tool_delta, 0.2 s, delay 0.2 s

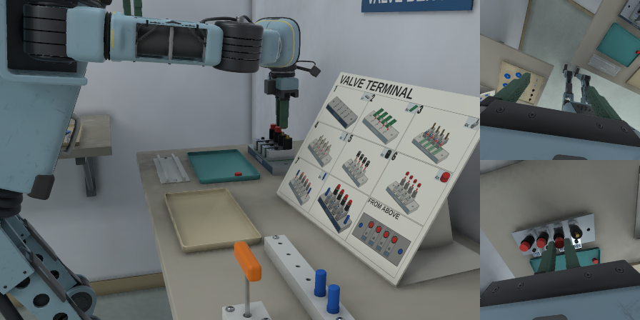R 109 267 1270, 0 100 0, 26 0 -97, 17. L -312 -10 1492, 0 100 0, 44 0 -90, 110. Base. Camera 381, 0 28 96, 100 1 0

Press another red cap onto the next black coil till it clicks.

R500498513500500500492 L500500500 B500500500
